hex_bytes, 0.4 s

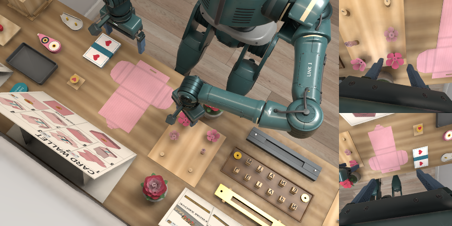R -120 869 565, 0 100 0, -83 0 56, 110. L 72 1057 394, 0 100 0, -59 0 80, 65. Base. Camera 1120, 1 94 35, 100 -2 0

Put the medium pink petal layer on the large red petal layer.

8008008008008008000007F980782F8007FF80D69D800800800
